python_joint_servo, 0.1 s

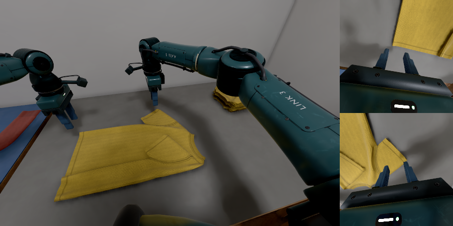R joints 99 6 -101 43 -76 90 -54, 610 -78 866, -1 1 -100, 100 0 -1, 40. L joints 102 38 -101 78 100 -88 129, 547 232 866, 0 -1 -100, -100 0 0, 40. Torso joints 255. Base. Head -14 39. Camera 113 -21 1194, 75 -19 -63, -25 -97 0
right.servo_j([1.722, 0.100, -1.765, 0.746, -1.327, 1.565, -0.945])
right.gripper.move(0.040)
left.servo_j([1.779, 0.669, -1.763, 1.364, 1.746, -1.540, 2.245])
left.gripper.move(0.040)
torso.move(0.255)
base.move(0.000, 0.000, 0.000)
head.move(-0.249, 0.681)

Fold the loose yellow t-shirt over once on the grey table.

right.servo_j([1.709, 0.060, -1.767, 0.671, -1.334, 1.561, -0.980])
left.servo_j([1.771, 0.658, -1.763, 1.343, 1.739, -1.532, 2.235])
head.move(-0.248, 0.684)
